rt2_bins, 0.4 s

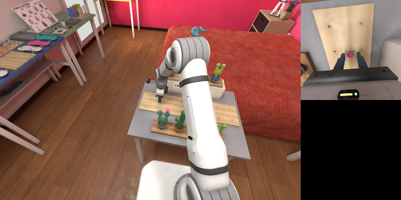R 605 191 41, 0 -1 -100, 100 -5 0, 37. Base. Camera 0 163 752, 63 10 -77, 16 -99 0

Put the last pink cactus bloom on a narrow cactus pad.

0 127 129 118 128 128 128 170 128 128 128
